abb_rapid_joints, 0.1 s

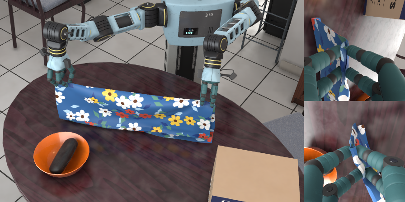R joints 100 59 -50 38 -127 114 11, 475 -626 947, 13 -4 -99, -75 65 -13, 0, tips 18 -9 130, 19 7 131, -19 22 129, -19 7 127. L joints 122 -14 -122 39 -59 61 34, 649 -96 951, 55 -17 -82, 79 -21 57, 0, tips 18 -4 128, 19 -20 129, -19 -22 129, -19 -7 126. Torso joints 488. Camera 1665 -465 1981, -71 11 -69, 14 99 2
T_ROB_R: MoveAbsJ [99.9,59.1,-49.9,38.2,-126.8,114.1,11.2], vmax, fine, tool0;
T_ROB_R: g_MoveTo 0.0;
T_ROB_R: Set_thumb [18.3,-8.9,130.3];
T_ROB_R: Set_index [18.6,7.0,131.3];
T_ROB_R: Set_middle [-18.6,21.8,129.4];
T_ROB_R: Set_ring [-18.6,6.6,127.4];
T_ROB_L: MoveAbsJ [121.6,-14.1,-121.9,39.3,-58.9,61.5,34.2], vmax, fine, tool0;
T_ROB_L: g_MoveTo 0.2;
T_ROB_L: Set_thumb [18.3,-3.8,128.3];
T_ROB_L: Set_index [18.6,-20.2,128.9];
T_ROB_L: Set_middle [-18.6,-21.8,129.4];
T_ROB_L: Set_ring [-18.6,-7.1,126.1];
Set_torso [487.9];

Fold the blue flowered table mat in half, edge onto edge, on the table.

T_ROB_R: MoveAbsJ [99.8,59.1,-49.9,38.4,-126.8,114.1,11.3], vmax, fine, tool0;
T_ROB_R: Set_thumb [18.9,21.9,109.4];
T_ROB_R: Set_index [18.6,-36.2,93.1];
T_ROB_R: Set_middle [-18.6,-17.7,105.5];
T_ROB_R: Set_ring [-18.6,39.2,93.7];
T_ROB_L: MoveAbsJ [121.6,-14.0,-121.9,39.4,-58.9,61.4,34.2], vmax, fine, tool0;
T_ROB_L: g_MoveTo 0.0;
T_ROB_L: Set_thumb [18.2,-28.9,108.2];
T_ROB_L: Set_index [18.6,19.8,103.7];
T_ROB_L: Set_middle [-18.6,18.8,105.3];
T_ROB_L: Set_ring [-18.6,-37.9,95.9];
